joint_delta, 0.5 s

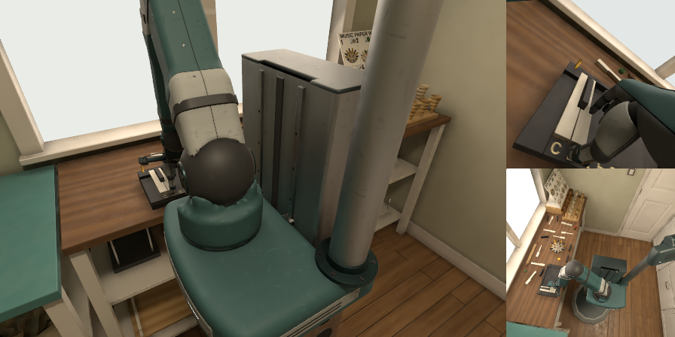R joints 95 33 139 -28 8, 44 -418 43, 8 0 -100, -19 -98 -1, 40, tips 14 9 124, 15 85 125, 6 43 72. Torso joints 648. Base. Camera 208 358 574, -43 -73 -54, -86 51 0

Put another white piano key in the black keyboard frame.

R501394520585499501t501499501i500500500m500501502 B500500500
